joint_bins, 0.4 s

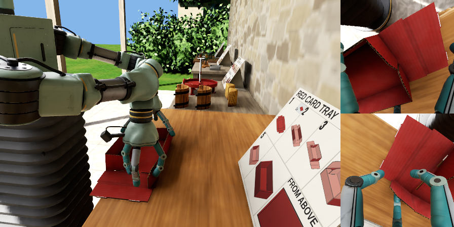R joints 79 34 -90 96 -138 110 117, 515 -194 826, 0 -11 -99, 1 99 -11, 65, tips 0 -40 147, 35 20 147, -35 20 147. L joints 70 33 -80 105 -143 112 124, 471 131 817, 0 -2 -100, 0 100 -2, 142, tips 0 109 127, 96 -55 128, -96 -55 128. Torso joints 330. Base. Camera 666 -746 1187, -13 94 -31, 99 14 1

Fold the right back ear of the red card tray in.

124 118 128 154 120 138 158 116 128 128 128 128 128 128 128 128 128 128 128 128 128 128 128 128 255 128 128 128 128 128 128 128 128 128 128 128 128 128
